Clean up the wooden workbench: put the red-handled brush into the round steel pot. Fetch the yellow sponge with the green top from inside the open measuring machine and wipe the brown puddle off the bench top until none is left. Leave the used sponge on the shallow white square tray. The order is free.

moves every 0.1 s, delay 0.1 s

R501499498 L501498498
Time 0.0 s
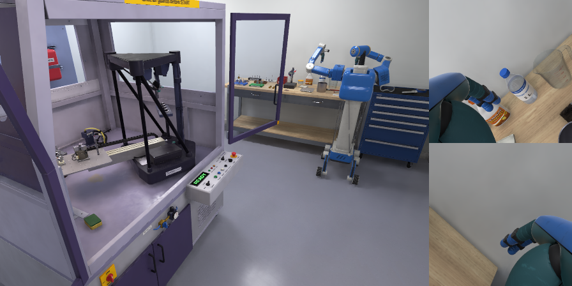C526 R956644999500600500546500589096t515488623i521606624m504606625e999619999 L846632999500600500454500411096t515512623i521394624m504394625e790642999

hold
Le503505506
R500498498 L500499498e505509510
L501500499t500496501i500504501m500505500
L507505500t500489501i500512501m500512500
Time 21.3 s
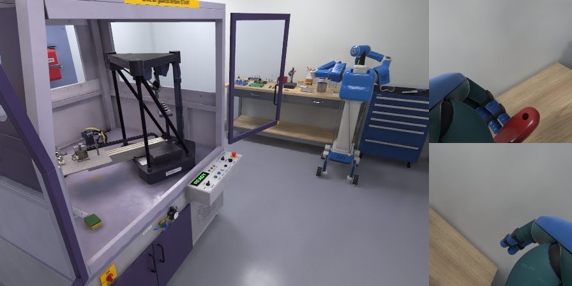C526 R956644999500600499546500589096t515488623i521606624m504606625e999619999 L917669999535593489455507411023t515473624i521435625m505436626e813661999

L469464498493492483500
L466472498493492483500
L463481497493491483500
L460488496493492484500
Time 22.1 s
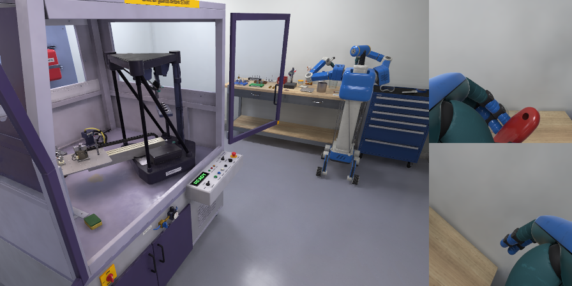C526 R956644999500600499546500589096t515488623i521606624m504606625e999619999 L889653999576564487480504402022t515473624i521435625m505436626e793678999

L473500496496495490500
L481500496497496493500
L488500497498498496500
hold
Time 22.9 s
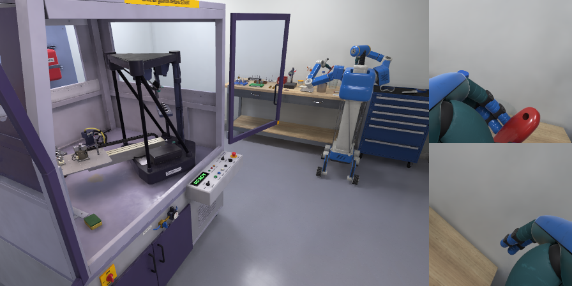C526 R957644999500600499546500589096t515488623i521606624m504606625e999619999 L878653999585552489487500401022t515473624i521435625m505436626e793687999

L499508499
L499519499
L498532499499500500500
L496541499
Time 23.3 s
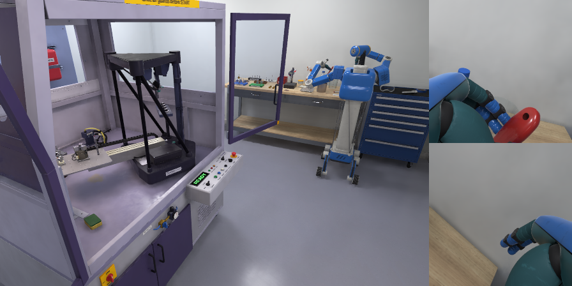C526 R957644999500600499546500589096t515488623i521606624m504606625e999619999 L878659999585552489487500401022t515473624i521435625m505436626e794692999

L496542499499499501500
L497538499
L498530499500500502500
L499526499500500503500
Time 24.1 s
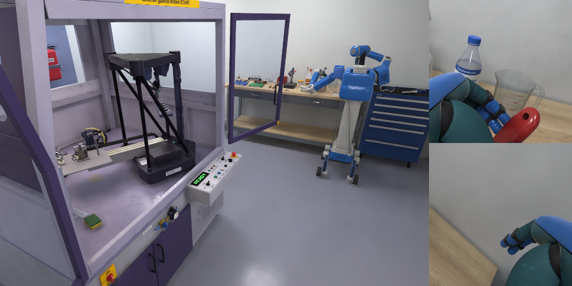C526 R957644999500600499546500589096t515488623i521606624m504606625e999619999 L876685999583555489488498401022t515473624i521435625m505436626e796702999

L500509499
hold
hold
L501498498
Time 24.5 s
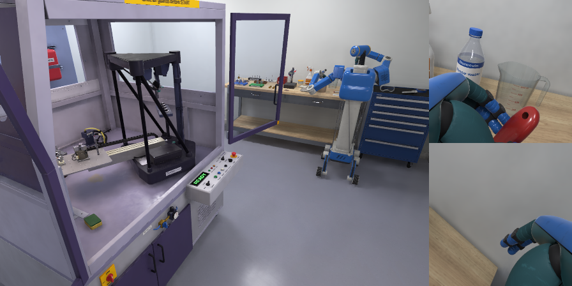C526 R957644999500600499546500589096t515488623i521606624m504606625e999619999 L875689999581557489488499401022t516473624i521435625m505436626e796702999

hold
Lt502485496i500510497m500506498
Lt499500500i500501500m500501500
Lt500502500i500498500m500498500
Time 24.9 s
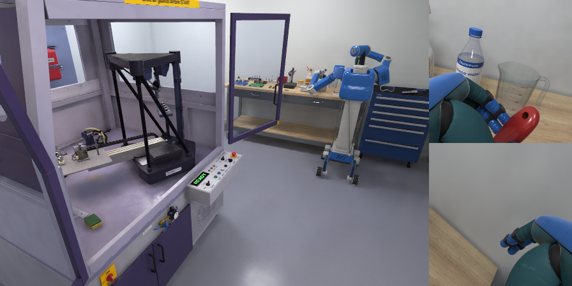C526 R957644999500600499546500589096t515488623i521606624m504606625e999619999 L876689999581558489488499401023t516473624i521435625m505436626e796702999

Lt500503500i500496500m500496500
Lt500508499i500489499m500490499
Lt500517499i500482499m500484499
Lt499512500i500487500
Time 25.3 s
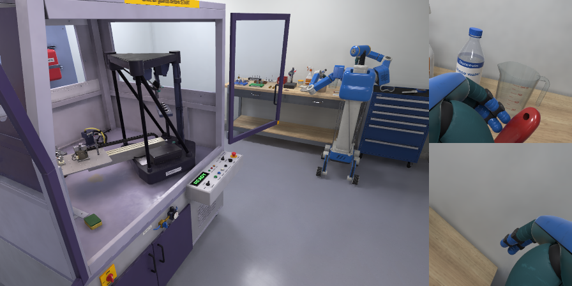C526 R957644999500600500546500589096t515488623i521606624m504606625e999619999 L876689999581558489488499401037t516480624i521427625m505429625e796702999

Li500494500
Lm499497500
Lt500499500
R504500494 L503493499
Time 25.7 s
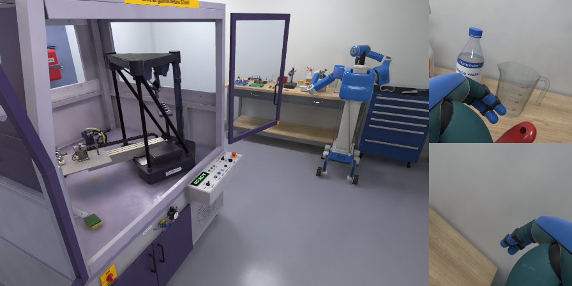C526 R957644999500600500546500589096t515488623i521606624m504606625e999619999 L876689999581558489488499401057t515490624i521417625m504418625e796702999

R510503487 L508483498
R519506478 L514470497
R528509469 L519457496501502501500
R534511463 L518449495504506504500
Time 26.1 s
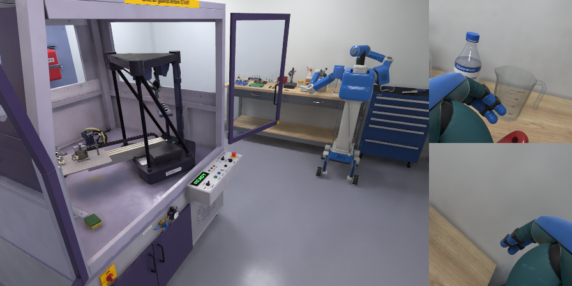C526 R961646999500600500546500589096t515488623i521606624m504606625e999621999 L879681999581558489488499401056t515489624i521417625m504418625e795698999

R536512460 L512447496507510507500
R535513459 L506455497509513510500t500512500i500489500m500488500e499468537
R533513457 L504469496509515511500t501516501i500480500m500480500
R533514456 L504482495509515511500
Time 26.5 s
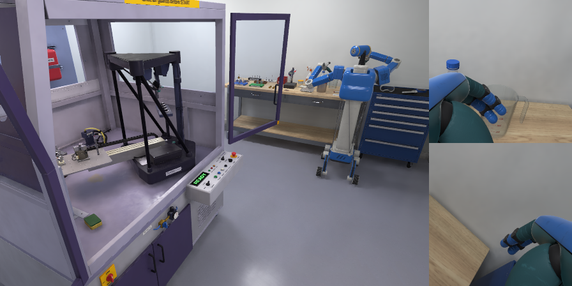C526 R975652999500600500546500589096t515488623i521606624m504606625e999625999 L883663999572567484473506404068t515494624i521411625m504411625e795685999

R535512456 L504490495509515510500t500510500
R536511457 L504493494510515510500
R536511458 L504493494510516511500
R533511462 L504493493510516511500
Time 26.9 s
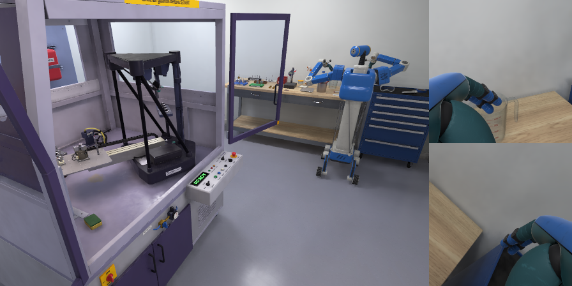C526 R989657999500600500546500589096t515488623i521606624m504606625e999629994 L884660999558579480452512413095t515508624i521397625m504398625e795678999

R528509469 L504493494509515511500t500501500
R521507475500500500500 L505494494509515511500
R516505481 L505494494510515511500
R510503487 L505494494510515510500
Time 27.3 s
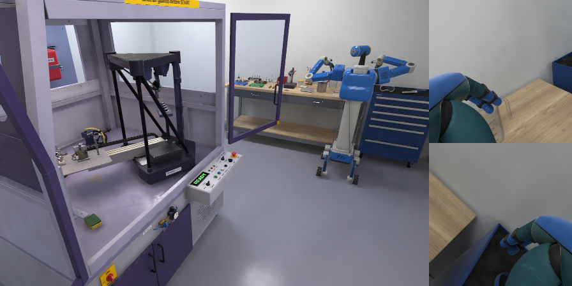C526 R999661999500600500546500589096t515488623i521606624m504606625e999629978 L885658999540589480433514427096t515509624i521397625m504398625e797671999

L504493493509515511500
R501499498 L504493493509515511500
L505493494509515511500
L505494494509514510500
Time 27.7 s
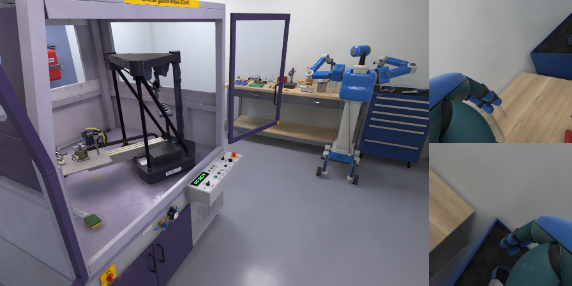C526 R999662999500600500546500589096t515488623i521606624m504606625e999629976 L886657999522596486417511445096t515509624i521397625m504398625e799663999

L505494493509514510500
L504495492509514509500
L504495492508512508500
L503496494506509507500
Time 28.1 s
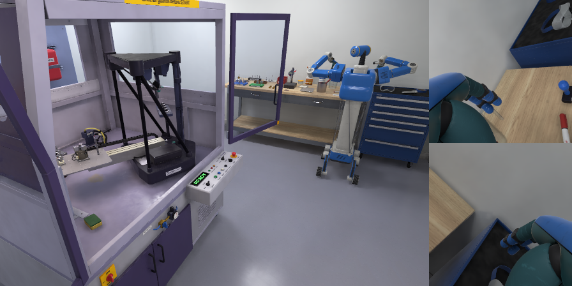C526 R999662999500600500546500589096t515488623i521606624m504606625e999629976 L888655999507600495407505463096t515509624i521397625m504398625e802657999

L502496495505507505500
L501497497503505503500
hold
hold
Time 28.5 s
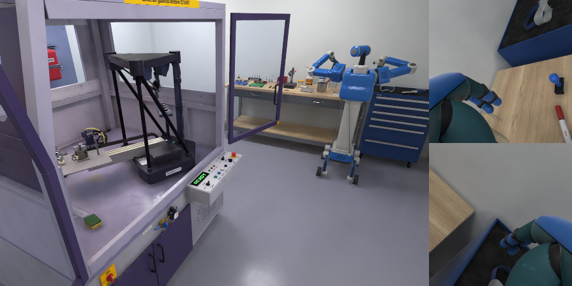C526 R999662999500600500546500589096t515488623i521606624m504606625e999629976 L888654999500600500404500471096t515509624i521397625m504398625e803655999

hold
hold
R500498498
hold
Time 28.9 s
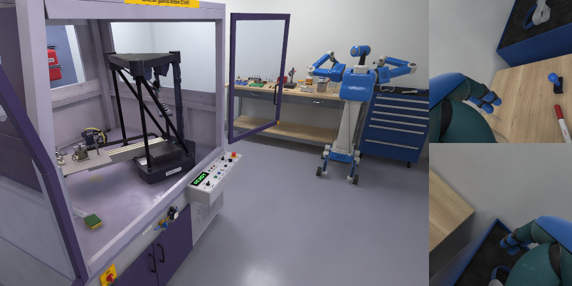C526 R999662999500600500546500589096t515488623i521606624m504606625e999629976 L888654999500600500404500471096t515509624i521397625m504398625e803655999

R500498498
L500498498
hold
hold
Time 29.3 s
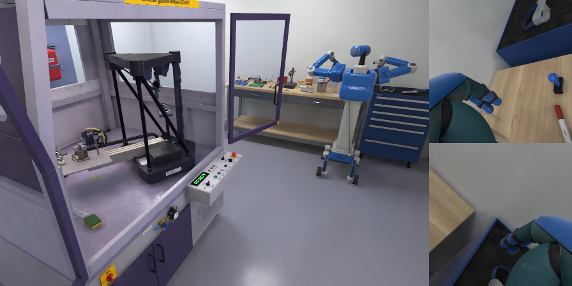C526 R999662999500600500546500589096t515488623i521606624m504606625e999629976 L888654999500600500404500471096t515509624i521397625m504398625e803655999

hold
B497501502
B492502506
B487503511
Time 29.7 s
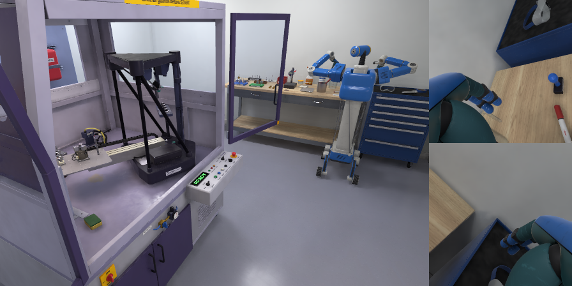C526 R999662999500600500546500589096t515488623i521606624m504606625e999629976 L888654999500600500404500471096t515509624i521397625m504398625e802655999

B481505516
B475507521
B469508526
B465508530
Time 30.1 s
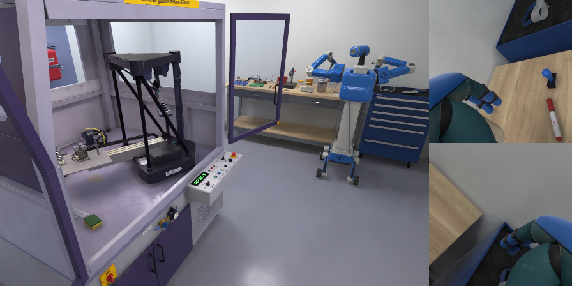C526 R990662999500600500541500591096t515488623i521606624m504606625e999629976 L875654999500600500406500466096t515509624i521397625m504398625e789655999

B460509534
B455511538
B450512542
B446512545
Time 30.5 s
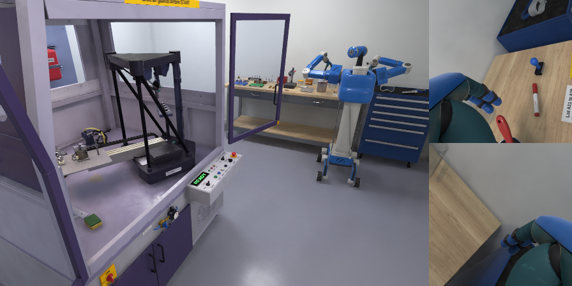C526 R969662999500600500532500595096t515488623i521606624m504606625e999629976 L851654999500600500410500457096t515509624i521397625m504398625e768655999

B442513549
B439514551
B435515554
B433514556
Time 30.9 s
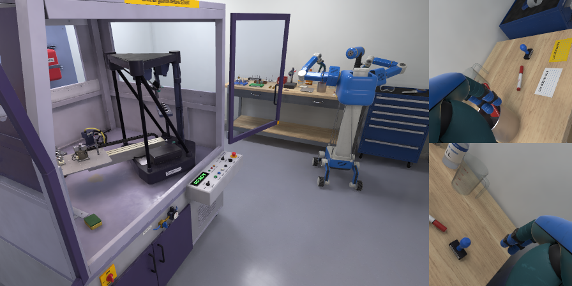C526 R940662999500600500518500598096t515488623i521606624m504606625e998629973 L819654999500600500417500444096t515509624i521397625m504398625e744655999

R501498497 B431515559
B428515561
B426516562
B426516562
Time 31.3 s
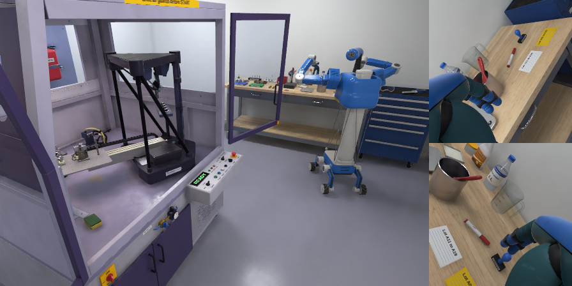C526 R909662999500600500500500600096t515488623i521606624m504606625e980629966 L788654999500600500428501430096t515509624i521397625m504398625e724655949

B425516563
B425516564
B425516563
B425516563
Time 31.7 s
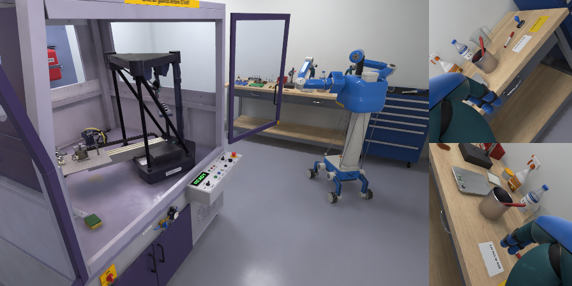C526 R879662999500600500482500598096t515488623i521606624m504606625e961629956 L763654974500600501442501418096t515509624i521397625m504398625e713655892

B427515561
B429515560
B430515559
B433515556
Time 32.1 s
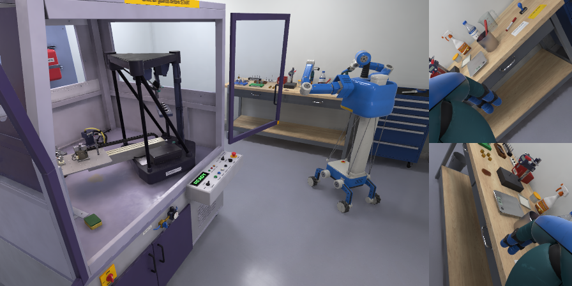C526 R856662980500600500465500594096t515488623i521606624m504606625e946629943 L747654925500600501458501409096t515509624i521397625m504398625e713655836

B436514554
B440514551
B443513548
B447512545
